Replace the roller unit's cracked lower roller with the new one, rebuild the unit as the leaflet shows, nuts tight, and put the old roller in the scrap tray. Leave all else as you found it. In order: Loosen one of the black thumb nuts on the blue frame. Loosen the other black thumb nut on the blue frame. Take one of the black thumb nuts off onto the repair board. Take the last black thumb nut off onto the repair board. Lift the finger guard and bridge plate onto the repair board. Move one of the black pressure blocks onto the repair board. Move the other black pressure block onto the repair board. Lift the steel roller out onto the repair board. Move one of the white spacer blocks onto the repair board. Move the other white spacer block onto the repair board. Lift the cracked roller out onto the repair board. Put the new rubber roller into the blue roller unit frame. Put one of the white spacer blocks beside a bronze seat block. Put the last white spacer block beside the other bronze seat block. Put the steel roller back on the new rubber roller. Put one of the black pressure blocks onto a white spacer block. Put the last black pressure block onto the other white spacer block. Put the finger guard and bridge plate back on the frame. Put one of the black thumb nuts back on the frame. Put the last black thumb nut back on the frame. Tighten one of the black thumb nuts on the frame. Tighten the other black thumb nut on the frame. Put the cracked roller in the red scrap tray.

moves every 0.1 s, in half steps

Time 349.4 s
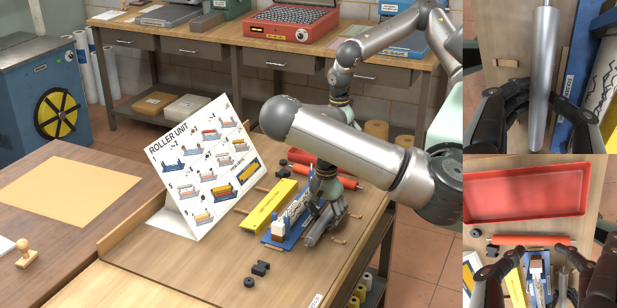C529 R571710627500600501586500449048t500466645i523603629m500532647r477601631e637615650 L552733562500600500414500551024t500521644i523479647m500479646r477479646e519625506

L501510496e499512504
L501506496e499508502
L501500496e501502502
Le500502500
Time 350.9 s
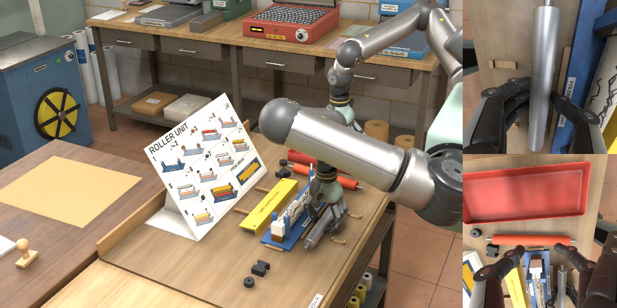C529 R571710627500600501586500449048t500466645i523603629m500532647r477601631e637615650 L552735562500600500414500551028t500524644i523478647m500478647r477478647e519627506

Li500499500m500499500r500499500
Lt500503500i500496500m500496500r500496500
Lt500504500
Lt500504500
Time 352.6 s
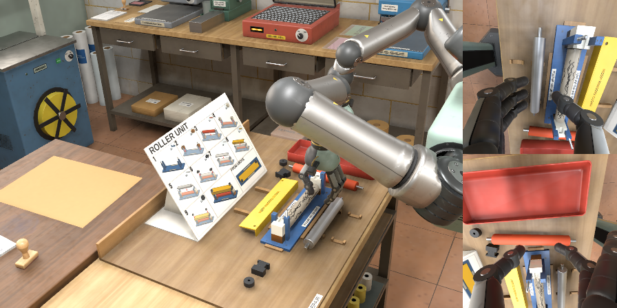C529 R570710626500600500586500449048t500466645i523603629m500532647r477601631e637615650 L547707559500600500414500551038t500529645i523473647m500473647r477473647e522612495

R474490468 L420474459
R461488454 L411490453
R455490446 L410496452
R453494445 L411498453e494504446
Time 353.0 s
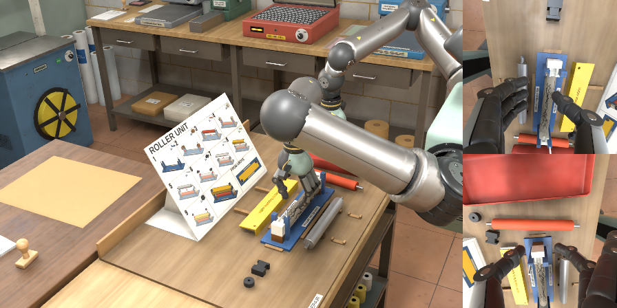C529 R563708618500600501586500449048t500466645i523603629m500532647r477601631e628613646 L530705551501600500414501551038t500529645i523473647m500473647r477473647e519612481

R457498453 L422502458e495504457
R469502462 L446514470
R482502476 L471520484
L491512495
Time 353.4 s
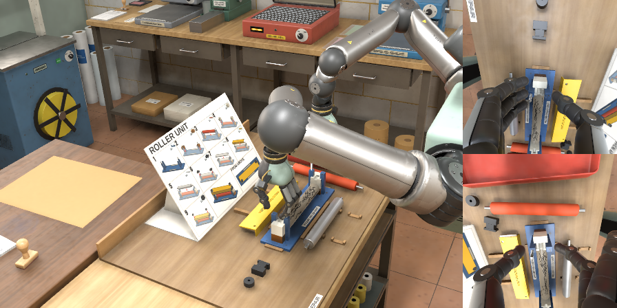C529 R555709610501600501586500449048t500466645i523603629m500532647r477601631e618613641 L516709544501600500414501551038t500529645i523473647m500473647r477473647e518614474

R501498498 L500500500
hold
L502498499
hold
hold
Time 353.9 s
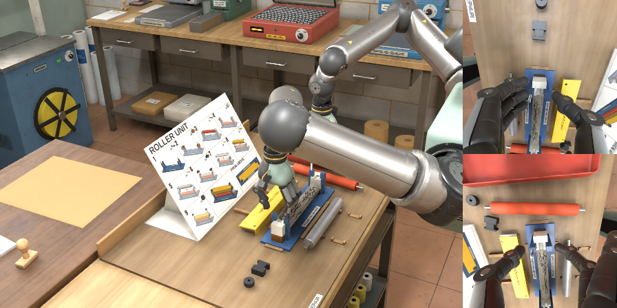C529 R555709610500600501586500449048t500466645i523603629m500532647r477601631e618613641 L516708545500600500414500551038t500529645i523473647m500473647r477473647e518614474

L502500501
hold
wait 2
Lt500502501i500497500m500498501r500498501
Lt500511504i500486502m500489503r500484503
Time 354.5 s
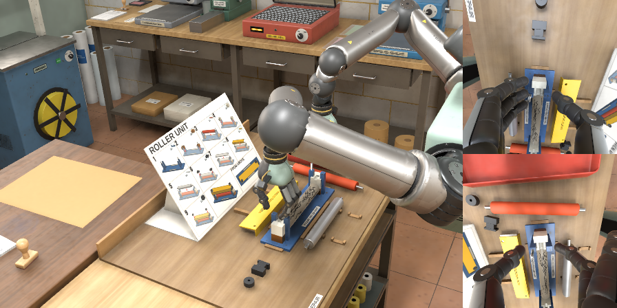C529 R555709610500600501586500449048t500466645i523603629m500532647r477601631e618613641 L516709545500600500414500551038t500529645i523473647m500473647r477473647e518614474

Lt500527505i500457500m500473504r500459501
Lt500538501i500440491m500461500r500443493
Lt500536498i500442482m500464497r500442481
Lt500524496i500467485
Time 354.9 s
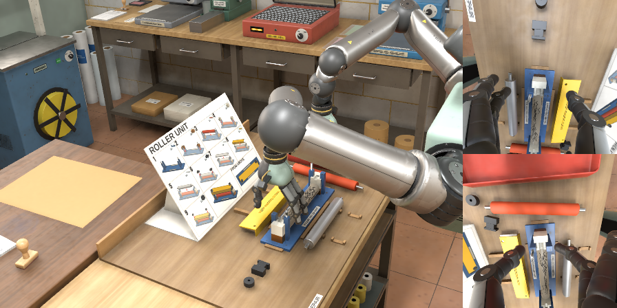C529 R555709610500600501586500449048t500466645i523603629m500532647r477601631e618613641 L516709545500600500414500551095t500555650i523426646m500443650r477427647e518614474

Lt500515496m500489497r500481487
Li500491493r500490493
hold
R502502499 L502502499t500500499m500502500
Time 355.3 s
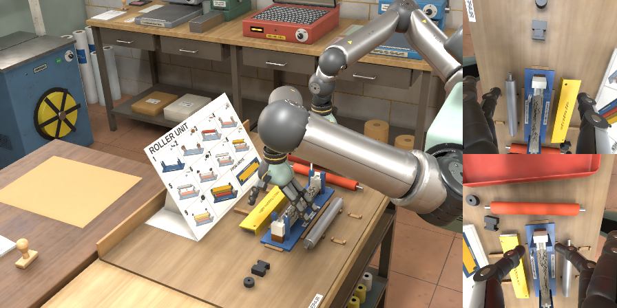C529 R555709610500600501586500449048t500466645i523603629m500532647r477601631e618613641 L516709545500600500414500551126t500574646i523400631m500427647r477397629e518614474

R502510499 L502510499t500495499m500506500
R501518498 L502518501t500491500i500499499m500509500
R501522496 L502522501t500490500m500510500
R501524496e492508500 L504522501t500490500m500511500
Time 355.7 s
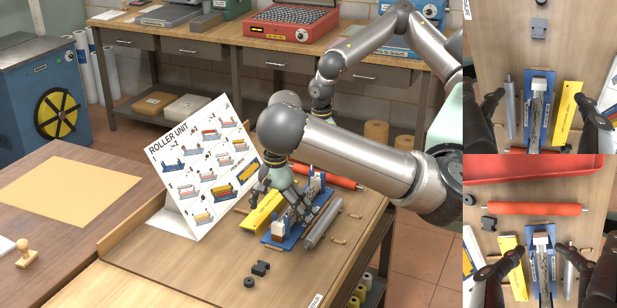C529 R555712610500600501586500449048t500466645i523603629m500532647r477601631e617615642 L517712545500600500414500551113t500567646i523398629m500436647r477398630e517616475

R503524497 L504522501t500492499m500511499
R503522497 L504524501t500494499m500511499
R501522496 L504524499t500494500m500511500
R501522498 L502524499t500494500m500510500
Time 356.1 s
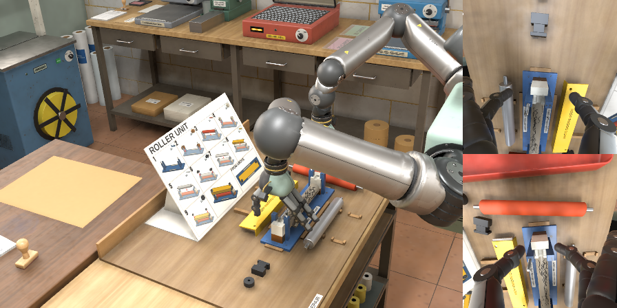C529 R555718609500600501586500449048t500466645i523603629m500532647r477601631e615617642 L517718545500600500414500551092t500558645i523398629m500449646r477398630e515619476

R501522498 L502522499t500492500m500511501
R501520498 L502520501t500491500m500512500
R502518499 L502518501t500491500m500512500
R502516499 L504516499t500491500m500505500
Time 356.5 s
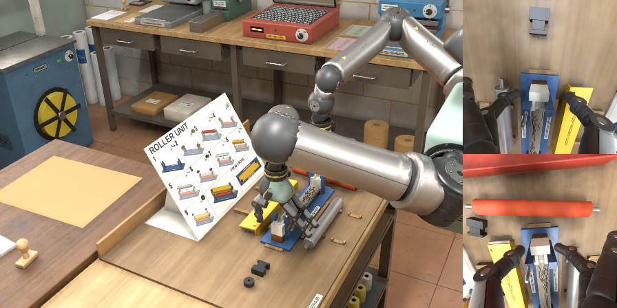C529 R555722609500600501586500449048t500466645i523603629m500532647r477601631e614619642 L517722545500600500414500551070t500550645i523398629m500462647r477398630e514622477

R502514499 L504514499t500491500m500505500
R502510499 L502512499t500491500m500504500
R502508501 L501508498t500491500
R502508501 L501506498t500491500e500500506
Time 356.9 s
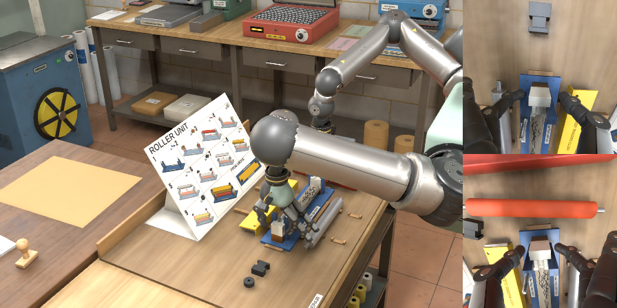C529 R555725609500600501586500449048t500466645i523603629m500532647r477601631e613621643 L517725545500600500414500551056t500541645i523398629m500467647r477398630e514623478

R502508499 L502506501t500494499i500501501m500511498
R502506499 L502506501t500499500i500499500m500501500
Lt500498500m500499500
Lt500498500
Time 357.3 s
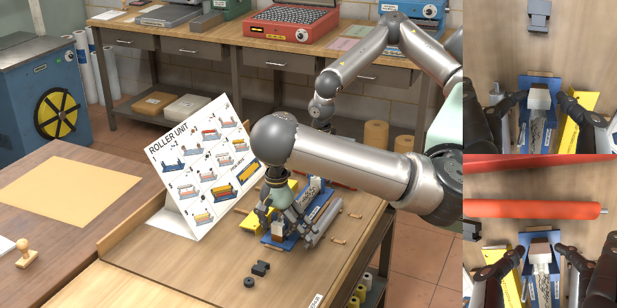C529 R555727609500600501586500449048t500466645i523603629m500532647r477601631e612622643 L517727546500600500414500551048t500536645i523397629m500471646r477398630e514623479

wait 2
Lm500499500
Rt500501500m500499500r500502498 L502498499t500499500i500499499m500501500
Rt500505500m500495500 Lt500495500m500504500
Lm500505500
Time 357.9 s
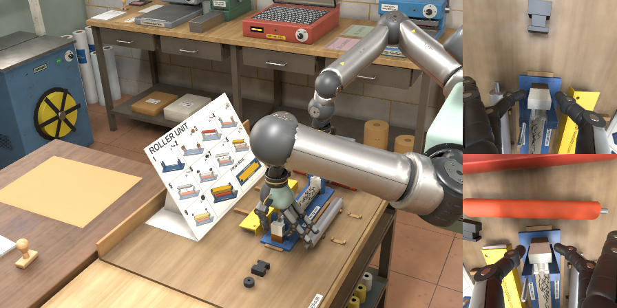C529 R555727609500600501586500449044t500468645i523603629m500530647r477601631e612622643 L517727545500600500414500551044t500533645i523399631m500470646r477398630e514623478

Rt500505500m500495500 Lt500495500m500505500
Rt500505500m500495500 Lt500494500m500505500
Rt500505500m500495500 Lt500494500m500505500
Rt500505500m500495500 Lt500494500m500505500
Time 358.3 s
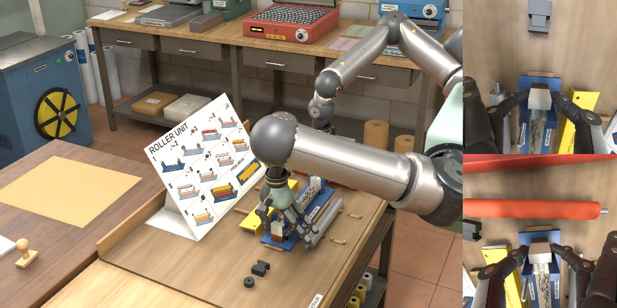C529 R555727609500600501586500449033t500473645i523603629m500524647r477600631e612622643 L517727545500600500414500551033t500527645i523399631m500476646r477398630e514623478

Rt500505500m500495500 Lt500494500m500505500
Rt500503499m500495498 Lt500496499m500505499
Rt500517494i500498502m500474489r500499500 Lt500483494i500501500m500525490r500501501
Rt500529487i500495505m500458476r500497502 Lt500471486i500503503m500542476r500504504
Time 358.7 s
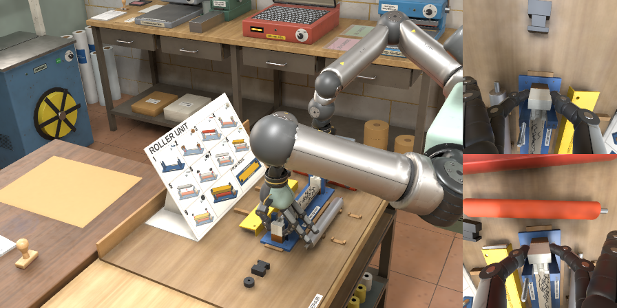C529 R555727609500600501586500449028t500475645i523602630m500522646r477599633e612622643 L517727545500600500414500551028t500524645i523401632m500478646r477399631e514623478

R501488498t500535482i500493506m500452468r500494505 L502490499t500465482i500506505m500549468r500507506
R501476498i500493506m500453469r500495504 L502478499i500506505m500548469r500508506
R502470499i500494505m500452469r500496503 L502470499t500466482i500506505m500549468r500507505
R502470499i500493505r500497502 L502468501i500506504r500506504
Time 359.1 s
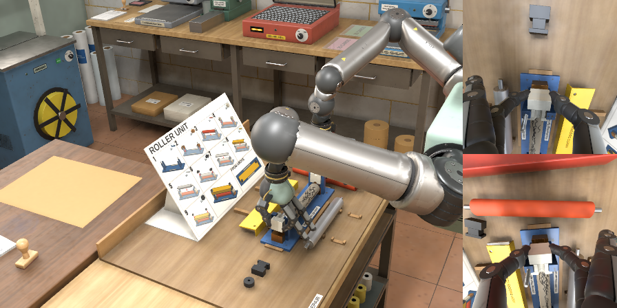C529 R555722609500600501586500449027t500477644i523594636m500521646r477592638e614620643 L517722545500600500414500551026t500523644i523408638m500478646r477408637e514621478

R501470498r500497502 L502470501r500507504
R500470500 L502470499i500502501r500507504
R502468499i500496502r500498501e507482496 L502468499t500467483r500507504
R502468499i500496502r500497502e508480494 L502470499r500507504
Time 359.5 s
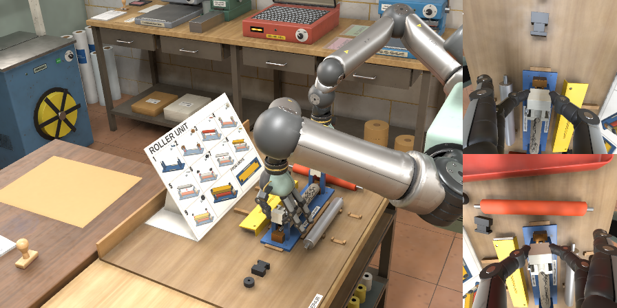C529 R555717609500600501586500449027t500477644i523589640m500521646r477589640e615617642 L517717546500600500414500551026t500522644i523415643m500478646r477414641e516618476

R502468499i500495503e508480494 L501470498r500507503
R505464497i500495503r500497502 L500468500
R507454496i500495503r500499501 L498460501
R509444496 L496452501r500502501
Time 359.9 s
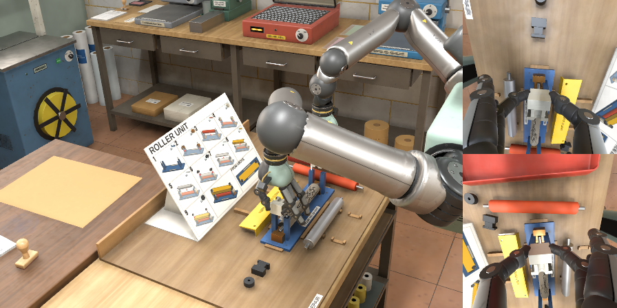C529 R555707609500600501586500449027t500477644i523583643m500521646r477587642e618612641 L516709546500600500414500551026t500522644i523416643m500478646r477421644e517615475

R528440489 L493440490e518466486
R550446477i500499500r500502499e542466499 L491436473e528450473
R574466466e552464500 L484454446e524464451
R590488461e554478507 L476486421e509492432
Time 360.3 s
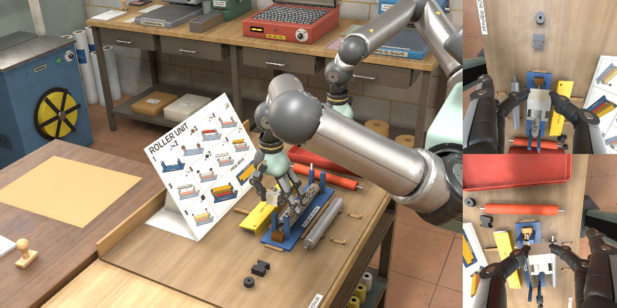C529 R567698603500600501586501449027t500477644i523581644m500521646r477588641e627605640 L513698538500600500414500551026t500522644i523416643m500478646r477422645e522607468

R587522462i500498501e537502516 L476530423e494522438
R574550466498500499500 L481564443
R545576479 L489586472
R521594491 L496594491
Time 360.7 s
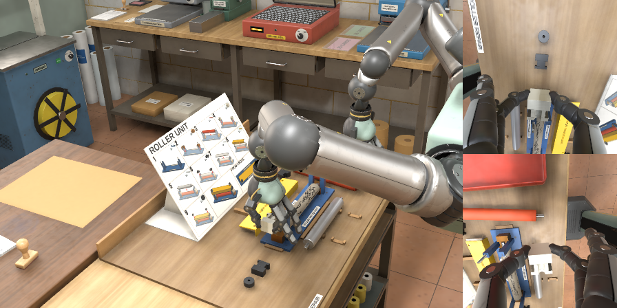C529 R580708597499600500586501449027t500477644i523579645m500521646r477588641e631609645 L509710527500600500414500551026t500522644i523416643m500478646r477423645e519614458

R509596498 L500588500
R506588500 L502578499
R504570499 L503562497
R503552497 L502548499
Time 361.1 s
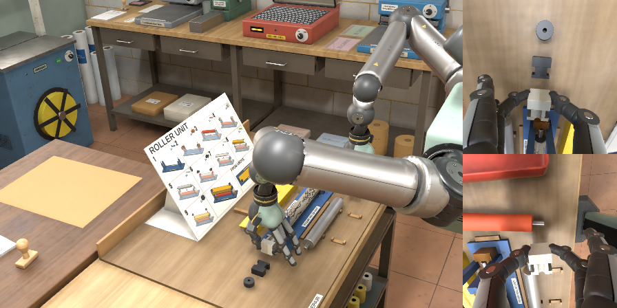C529 R581729597500600500586500449027t500477644i523579645m500521646r477588641e623620647 L509729527500600500414501551026t500522644i523416643m500478646r477423645e515623461

R502536499 L502534499
R502526501 L502524499e491526504
R502518501 L502516501
R501514498 L502512501
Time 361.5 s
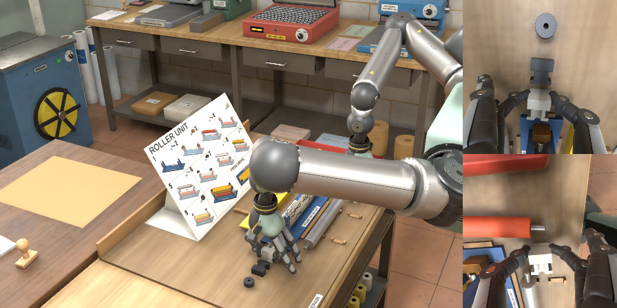C529 R581734597500600500586500449027t500477644i523579645m500521646r477588641e620624648 L509734527500600500414500551026t500522644i523416643m500478646r477423645e513628462

R501508498 L502506499
L504502499
hold
hold
hold
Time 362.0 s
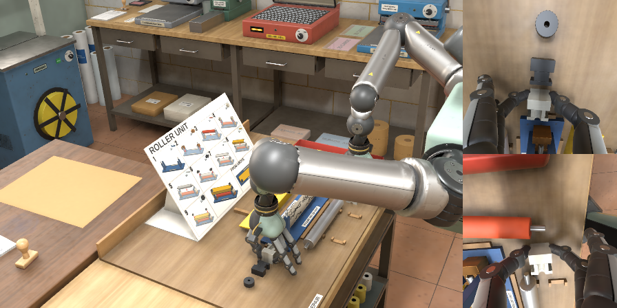C529 R581735597500600500586500449027t500477644i523579645m500521646r477588641e619625648 L509735527500600500414500551026t500522644i523416643m500478646r477423645e513628462

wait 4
Rt500521492m500467485 Lt500479492i500497498m500533484
Rt500504499m500494499r500501500 Lt500496499i500499500m500507499
Rt500499500m500500501 Lt500501500m500500501
Rm500500499 Lm500499500
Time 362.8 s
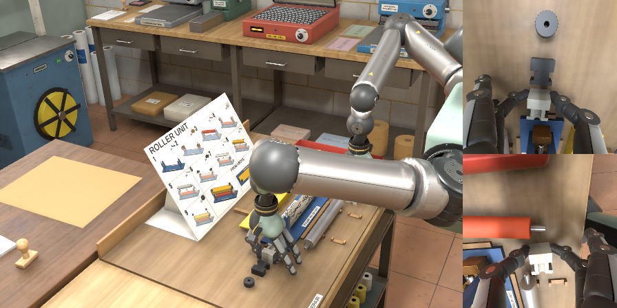C529 R581735597500600500586500449030t500476644i523579645m500523647r477587641e619625648 L509735528500600500414500551029t500524644i523416643m500476647r477423645e513628462

Rt500499500m500500499 Lt500501499
Rm500500499r500499501 Lt500501500i500501501m500500499
Rt500496500m500503500r500500501 Lt500504500i500497498m500497499r500495498
Rt500491500i500511494m500508500r500506496 Lt500509500i500491494m500492499r500487493
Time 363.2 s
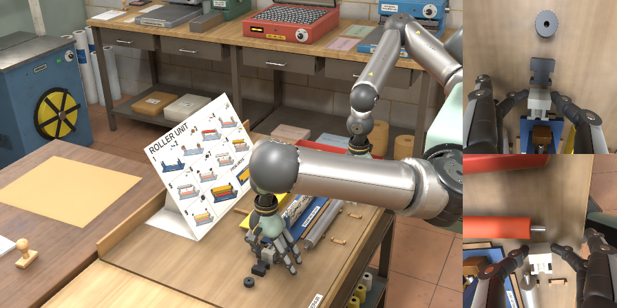C529 R581735597500600500586500449035t500473644i523579645m500525646r477588641e619625648 L509735528500600500414500551034t500527644i523415643m500474646r477420644e513628462

Rt500490500i500516490m500509500r500510492 Lt500510500i500489492m500492500r500484491
Rt500494500i500517489m500506500r500509493 Lt500506500i500491494m500495500r500485490
Ri500513491m500502500r500505496 Li500490492r500487491
Ri500510493r500505496 Lt500500501i500491493r500490493
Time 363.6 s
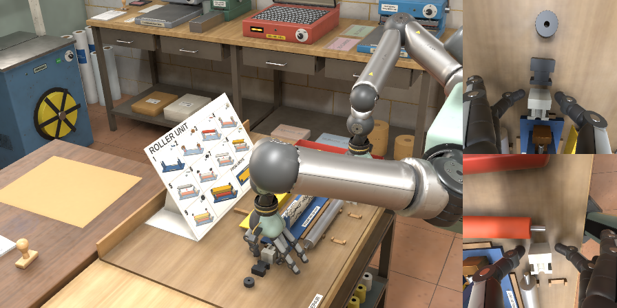C529 R581735597500600500586500449048t500466644i523598633m500532646r477593637e619625648 L509735527500600500414500551048t500534644i523405636m500468646r477402633e513628462

Ri500506495r500510491
Rr500510492 Li500493494r500497498
R501494498i500502498 L502490501i500496496r500498498
R501484498i500504497r500504496 L504470501r500498498
